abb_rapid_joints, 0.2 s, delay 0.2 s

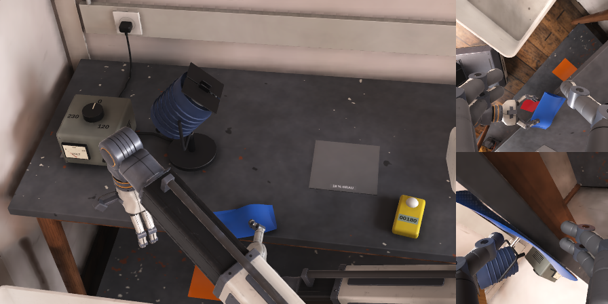R joints -35 66 68 -80 -52 -32, 623 4 -1, 86 -35 -38, 1 75 -67, 70, tips 0 -44 145, 12 43 147, -12 43 147. L joints 9 108 199 0 -108 162, 633 258 242, 0 0 -100, 99 -16 0, 70, tips 0 45 145, 12 -43 147, -12 -43 147. Torso joints 664. Camera -282 581 1453, 59 -36 -73, -57 -82 -6
T_ROB_R: MoveAbsJ [-35.5,65.7,67.6,-79.9,-52.4,-31.7], vmax, fine, tool0;
T_ROB_R: g_MoveTo 69.7;
T_ROB_R: Set_thumb [0.0,-44.0,145.4];
T_ROB_R: Set_index [11.5,42.9,146.7];
T_ROB_R: Set_middle [-11.5,42.8,146.6];
T_ROB_L: MoveAbsJ [8.6,108.3,199.1,0.0,-108.1,162.4], vmax, fine, tool0;
T_ROB_L: g_MoveTo 70.4;
T_ROB_L: Set_thumb [0.0,44.6,145.5];
T_ROB_L: Set_index [11.5,-42.9,146.6];
T_ROB_L: Set_middle [-11.5,-42.9,146.5];
Set_torso [663.6];

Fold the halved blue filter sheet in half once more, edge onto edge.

T_ROB_R: MoveAbsJ [-35.3,65.3,79.6,-80.2,-51.9,-13.5], vmax, fine, tool0;
T_ROB_R: g_MoveTo 71.3;
T_ROB_R: Set_thumb [0.0,-44.3,145.4];
T_ROB_R: Set_index [11.5,43.0,146.7];
T_ROB_R: Set_middle [-11.5,43.0,146.6];
T_ROB_L: Set_thumb [0.0,44.8,145.5];
T_ROB_L: Set_index [11.5,-43.3,146.9];
T_ROB_L: Set_middle [-11.5,-43.3,146.9];
